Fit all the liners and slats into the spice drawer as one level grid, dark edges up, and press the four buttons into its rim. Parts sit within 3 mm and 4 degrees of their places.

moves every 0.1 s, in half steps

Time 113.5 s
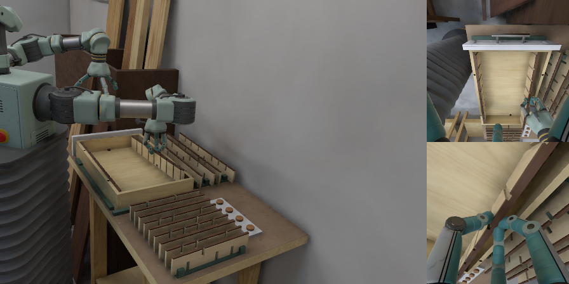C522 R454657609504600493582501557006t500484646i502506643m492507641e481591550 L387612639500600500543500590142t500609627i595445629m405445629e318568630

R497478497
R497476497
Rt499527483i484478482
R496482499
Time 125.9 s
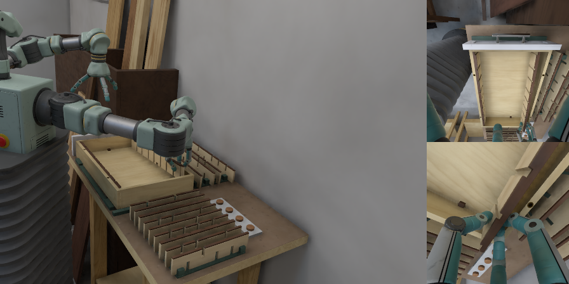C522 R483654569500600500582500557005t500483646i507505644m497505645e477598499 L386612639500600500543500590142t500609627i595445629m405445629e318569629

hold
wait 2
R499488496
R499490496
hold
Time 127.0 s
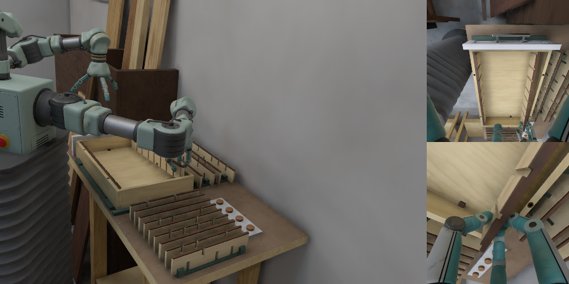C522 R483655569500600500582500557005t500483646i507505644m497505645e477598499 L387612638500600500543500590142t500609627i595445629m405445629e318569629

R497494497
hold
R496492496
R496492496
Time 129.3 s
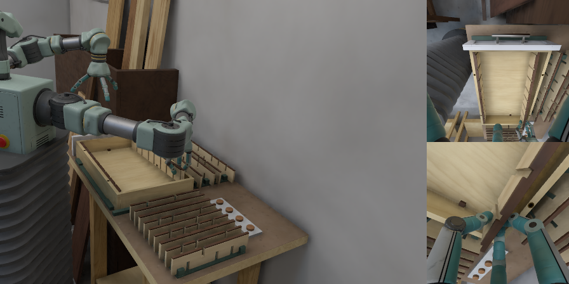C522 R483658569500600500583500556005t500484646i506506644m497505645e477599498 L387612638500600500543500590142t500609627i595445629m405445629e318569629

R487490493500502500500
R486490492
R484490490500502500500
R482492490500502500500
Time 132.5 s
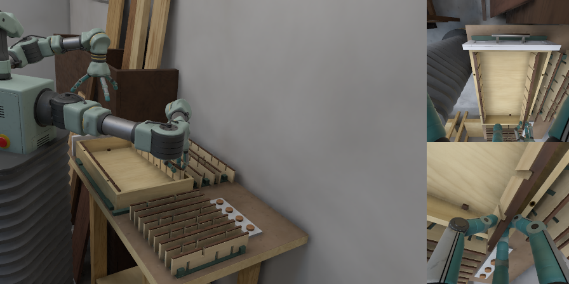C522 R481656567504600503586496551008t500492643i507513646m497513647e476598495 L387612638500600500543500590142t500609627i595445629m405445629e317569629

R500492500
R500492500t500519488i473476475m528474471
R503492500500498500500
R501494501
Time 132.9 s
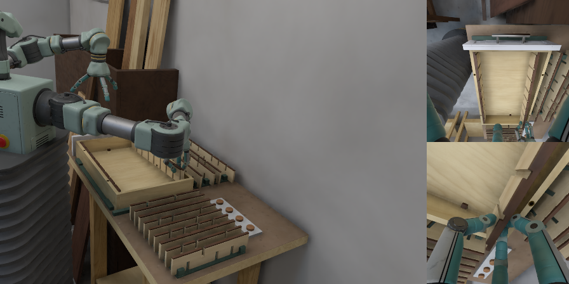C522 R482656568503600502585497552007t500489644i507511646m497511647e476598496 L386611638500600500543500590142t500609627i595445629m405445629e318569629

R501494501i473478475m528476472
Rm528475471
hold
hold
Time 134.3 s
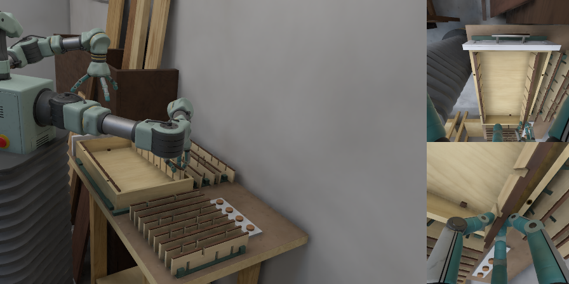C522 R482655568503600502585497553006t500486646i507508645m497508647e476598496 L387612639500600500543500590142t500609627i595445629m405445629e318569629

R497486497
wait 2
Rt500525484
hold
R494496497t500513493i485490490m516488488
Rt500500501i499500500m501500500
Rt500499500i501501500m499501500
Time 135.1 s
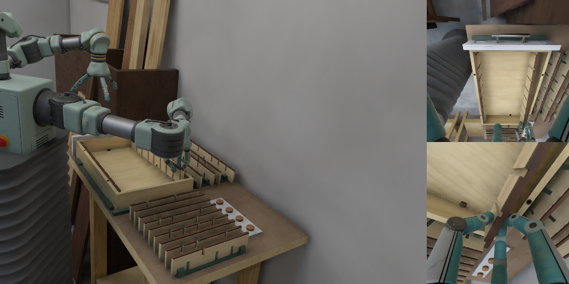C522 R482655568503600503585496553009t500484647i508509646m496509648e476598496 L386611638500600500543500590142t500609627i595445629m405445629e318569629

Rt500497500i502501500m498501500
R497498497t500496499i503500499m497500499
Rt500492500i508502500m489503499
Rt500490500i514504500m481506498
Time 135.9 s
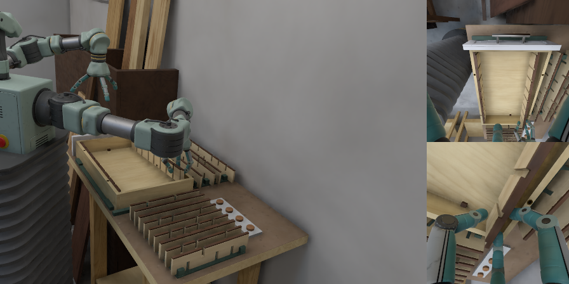C522 R482655568503600502585496553038t500474646i523513647m476514646e476598496 L386611638500600500543500590142t500609627i595445629m405445629e318569629

Rm502498501
hold
hold
R499492499t500502500i498499499m503498500e503486506
R499484501t500503499i493496497m506497498
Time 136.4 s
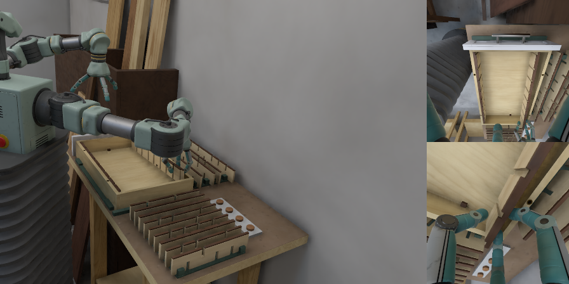C522 R482655568503600502585496553034t500475646i522512647m478512646e476597496 L386611638500600500543500590142t500609627i595445629m405445629e318569629

R499466507t500502501i498499500m502499500
R494454517t500504499i494497498m506497498
R477460540500498500500t500510497i488493495m512493495
R459476561t500500501i502501501m499501501
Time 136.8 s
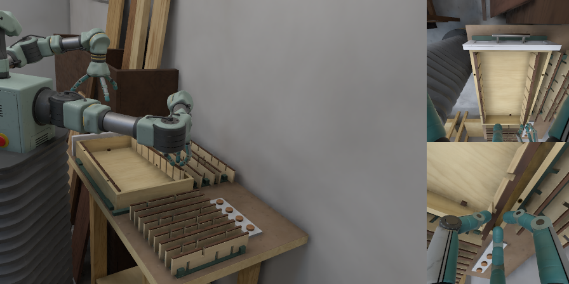C522 R481649572503600502585496553016t500482644i512507643m487508643e478595499 L386612638500600500543500590142t500609627i595445629m405445629e318569629

R441492576
R437496581499498501500t500494502
R437496581
R441496579499498501500
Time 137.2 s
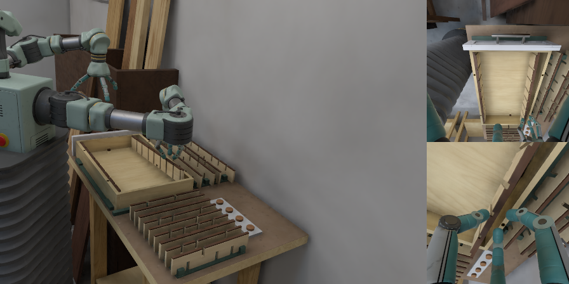C522 R471649586502600501584497554030t500477647i520512647m480512647e482594514 L386612639500600500543500590142t500609627i595445629m405445629e318569629

R441496579m499500500e512492602
R441496579500498500500
R439498581
R438502582500498500500e496492606
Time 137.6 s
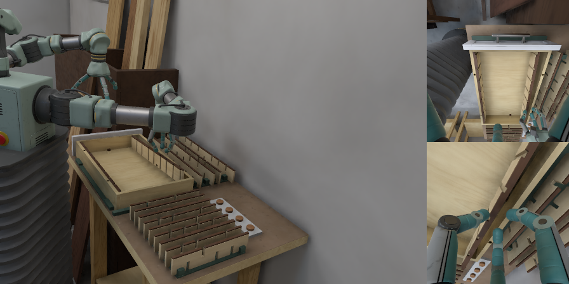C522 R462649598502600501584498555031t500477647i520512647m480512647e483593531 L386611638500600500543500590142t500609627i595445629m405445629e318569629

R439502584500498503500
R439500584
R438502579
R435500577500498500500e476498600
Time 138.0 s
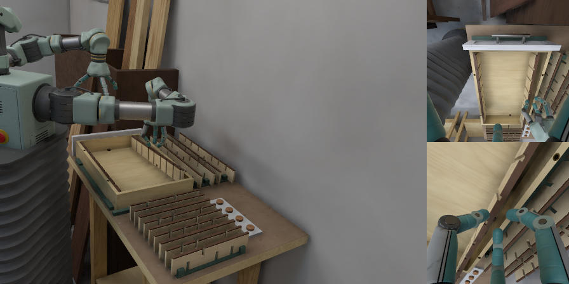C522 R451650615501600500583499556031t500477647i520512647m480512647e482593549 L386612639500600500543500590142t500609627i595445629m405445629e318568630

R435496577 Le506504494
R435494577500496500500e466492599
R438500577 Le507510493
R441496579e459492592
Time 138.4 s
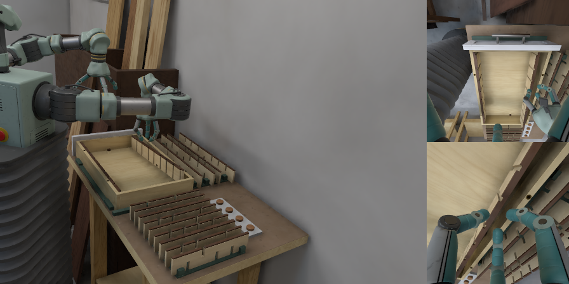C522 R442650626501600500582499557031t500476647i520512647m480512647e477592565 L386611638500600500543500590142t500609627i595445629m405445629e318568630

R442506578 Le506506492
R442508578e452500585
R446516571 Le506506492
R452518562e456506567
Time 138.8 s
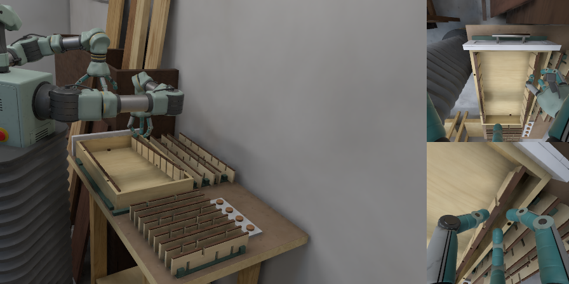C522 R432652642501600500582499557031t500477647i520512647m480512647e469593580 L386611639500600501543499590142t500609627i595445629m405445629e318568630

R463518548
R472512534
R483502520501500501500
hold
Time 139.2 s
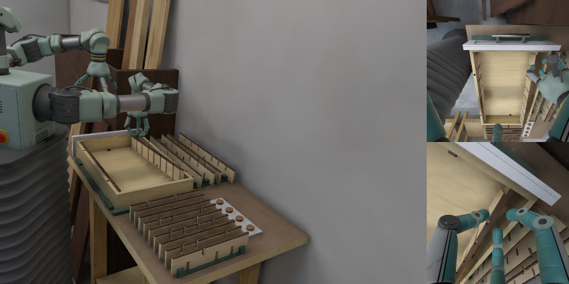C522 R428655647501600500582500557031t500476647i520512647m480512647e464594587 L386611638500600500543500590142t500609627i595445629m405445629e318568629

hold
hold
hold
R499500499
R499502499
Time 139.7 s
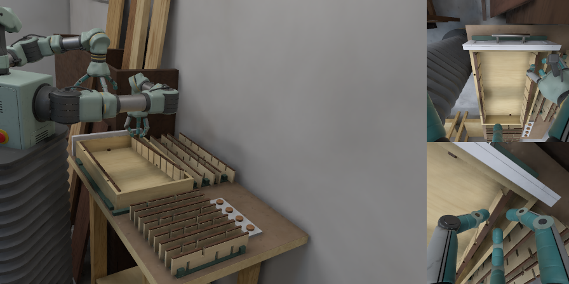C522 R428655648500600500582500557031t500476647i520512647m480512647e464594587 L386611638500600500543500590142t500609627i595445629m405445629e318568629

R499506501
R499508501
R497510500
R499510499
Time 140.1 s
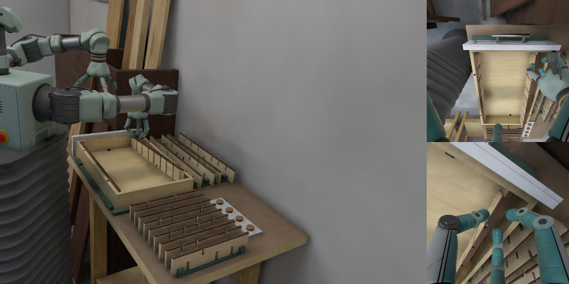C522 R428657648500600500582500557031t500476647i520512647m480512647e464595587 L386612638500600500543500590142t500609627i595445629m405445629e318568630

R499512499
R499512499
R496512499
R496512499
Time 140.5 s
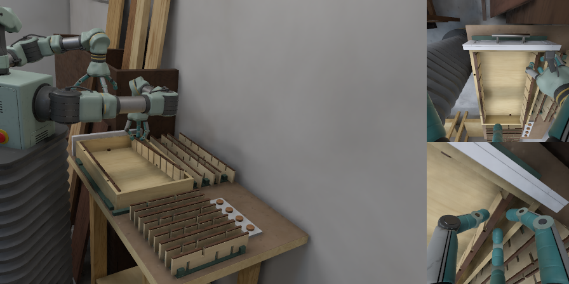C522 R428659648500600500582500557031t500476647i520512647m480512647e464597587 L386611638500600500543500590142t500609627i595445629m405445629e318568630

R497512500
R497512500
R497512500
R497510497
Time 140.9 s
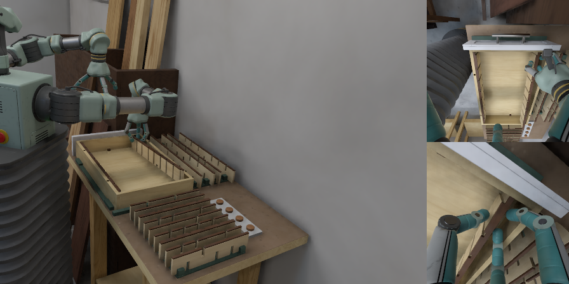C522 R428662649500600500582500557031t500476647i520512647m480512647e464598588 L386611638500600500543500590142t500609627i595445629m405445629e318568630

R497508497
R497504497
hold
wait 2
Rt500505500i496497500m504498500
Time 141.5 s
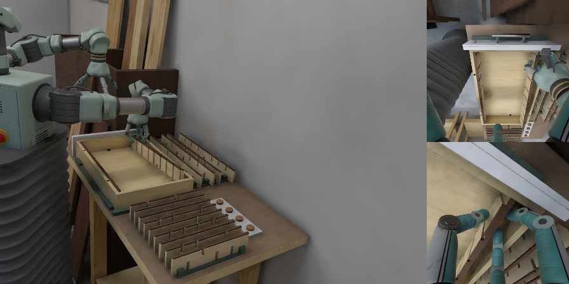C522 R428663648500600500582500557031t500476647i520512647m480512647e463599588 L386611638500600500543500590142t500609627i595445629m405445629e318568630

hold
Rt500505500i495497500m504498500
Rt500501500i495498500m504497500
Rt500499500i495498500m504497500
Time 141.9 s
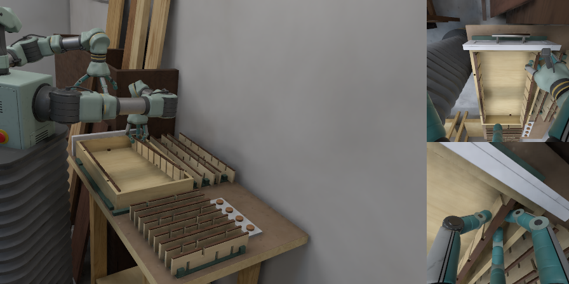C522 R427663648500600500582500557022t500481647i516509647m483510647e463599588 L386611638500600500543500590142t500609627i595445629m405445629e318568630

Rt500499500i495497500m504497500
Ri495497500m505498500
Ri495497500m505498500
Ri495497500m505498500
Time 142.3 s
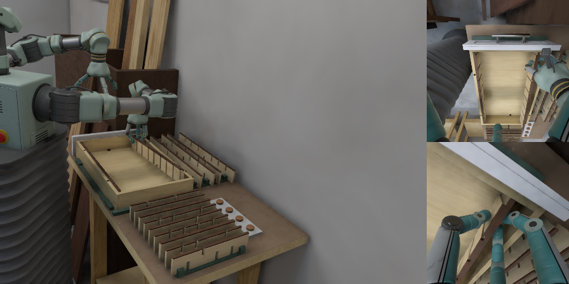C522 R428663648500600500582500557014t500479647i510506647m489507647e463599588 L386612638500600500543500590142t500609627i595445629m405445629e318568629

Ri495497500m505497500
Ri494496499m505497500
Rt500508497i491494494m508495495
Rt500518491i480487484m519488485
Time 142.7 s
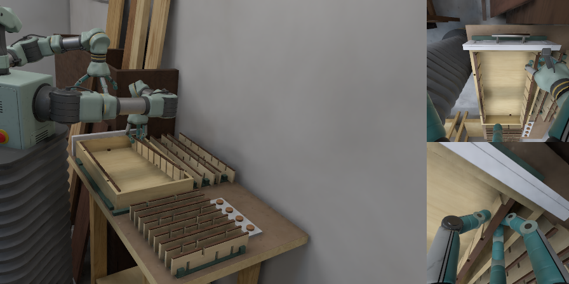C522 R428663649500600500582500557009t500480647i506505648m493505648e463599588 L386612638500600500543500590142t500609627i595445629m405445629e318568630

Rt500526485i471482473m528483473
Rt500526485i471482473m528483474
Ri471482472m528483474
Ri471482473
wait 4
R497492497
hold
R496492496
hold
hold
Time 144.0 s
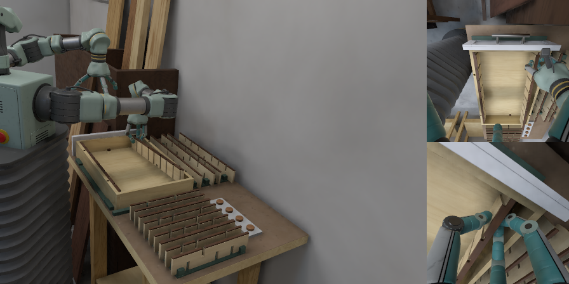C522 R428663648500600500582500557004t500482646i505504646m495504645e464599588 L387612639500600500543500590142t500609627i595445629m405445629e318568630

R497492497
R497490497
hold
R496488496
R496486496
hold
R496484496
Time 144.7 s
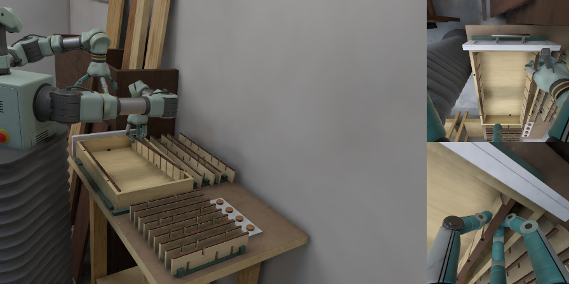C522 R428663648500600500582500557004t500482646i505504646m495504645e464599588 L387612639500600500543500590142t500609627i595445629m405445629e318568630

hold
R496482496
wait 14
R497482494
hold
R497480494
hold
hold
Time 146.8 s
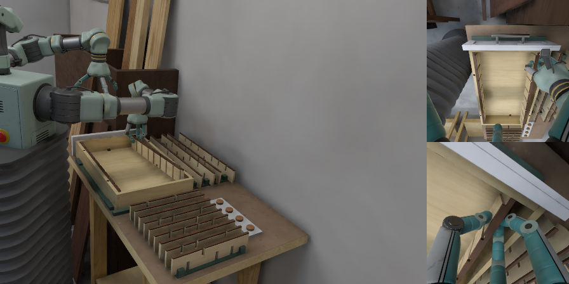C522 R427663648500600500582500557004t500482646i505504646m495504645e464599587 L387612639500600500543500590142t500609627i595445629m405445629e318568630

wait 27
R494482494
hold
R493482493500498500500
R491482492
R490482490
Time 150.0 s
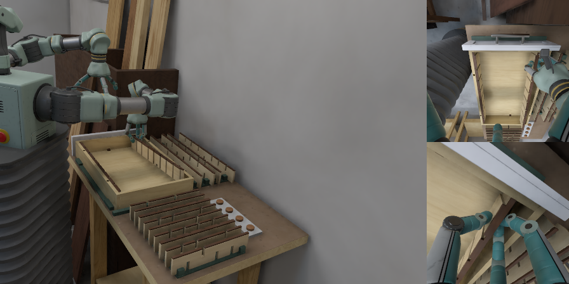C522 R427663648501600500582499558004t500483646i505504646m495504645e464598587 L387612639500600500543500590142t500609627i595445629m405445629e318568630

R489482489
R487482487
R487484487i471481472
R486484486
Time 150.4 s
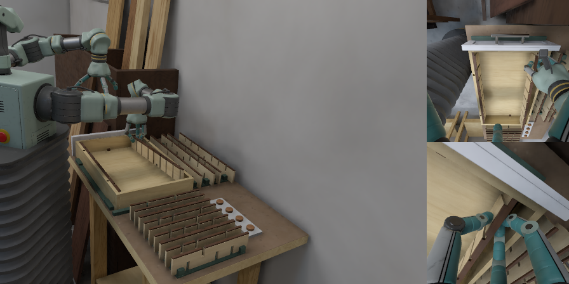C522 R427662648501600501582499558005t500484645i505506647m495506646e464598587 L387612639500600500543500590142t500609627i595445629m405445629e318568630

R486486486499498501500t500523486
R484486484i470479471
R482488484m528479473
R480488483499498501500
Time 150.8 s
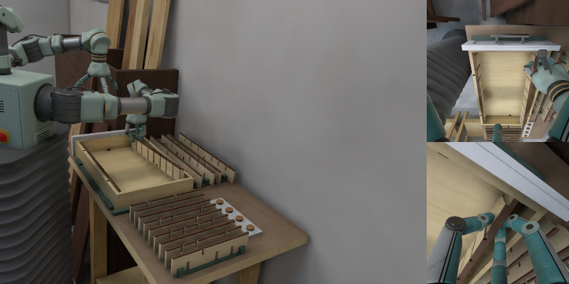C522 R426662647501600501581499558006t500486645i505508647m495508646e464598587 L387612639500600500543500590142t500609627i595445629m405445629e317568630

R480488483
R479486482
R477486480i469476470
R477486480
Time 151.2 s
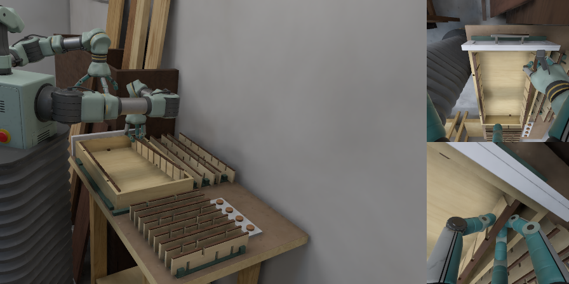C522 R426662647501600502581498558007t500489644i505511648m496511647e464598587 L387612639500600500543500590142t500609627i595445629m405445629e317568630

R477488480t500519488
R477488480t500518489
hold
hold
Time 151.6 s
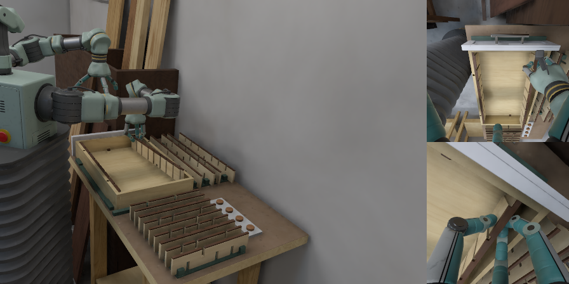C522 R426662647501600502581498558008t500491643i505512648m496512647e464598587 L387612639500600500543500590142t500609627i595445629m405445629e317568630

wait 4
R482488484t500509495i482485487m516486488
R484488487t500499500i499500500m501500500
R489490492t500498500i501500500m499500500
R499492499t500495501i502498499m498498499
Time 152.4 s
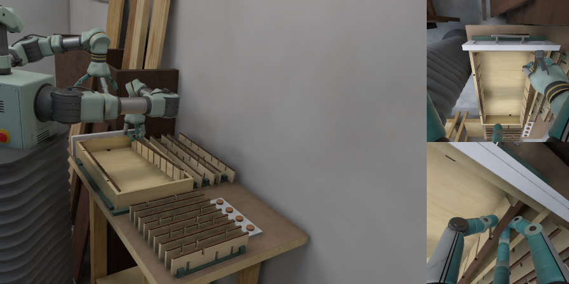C522 R425661646501600501581499558016t500491642i507518650m494518649e464598587 L386611638500600500543500590142t500609627i595445629m405445629e317568630

R510500507499502501500t500495501i502497499m498497499
R517504511t500490502i509498498m490498498
R516496510t500489502i514499497m486499498
R511484506t500492502i512498498m488498499
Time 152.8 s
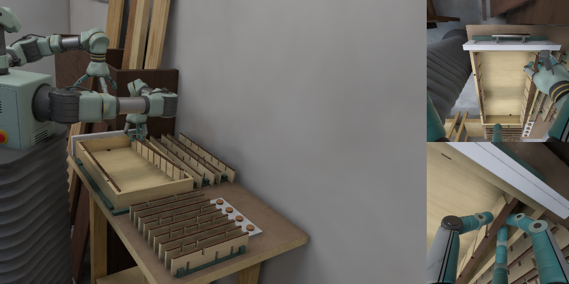C522 R427661647500600500582500558025t500481645i514516647m486516647e464598587 L386611638500600500543500590142t500609627i595445629m405445629e318568629

R503472500i507497499m493497500
R500470497t500499501i502497500
R496468496t500499501m500498500
R496470496
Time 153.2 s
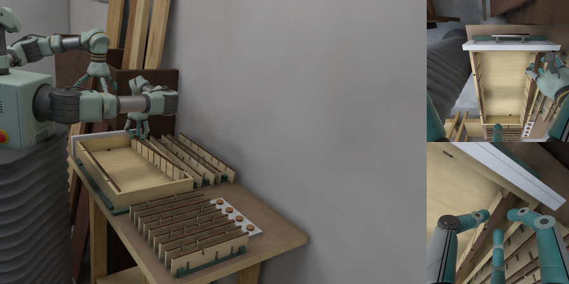C522 R428657648500600500582500558032t500477646i521513646m479513646e464596587 L386612638500600500543500590142t500609627i595445629m405445629e318568630

R497470497
R497472497
R497476500
R497482500
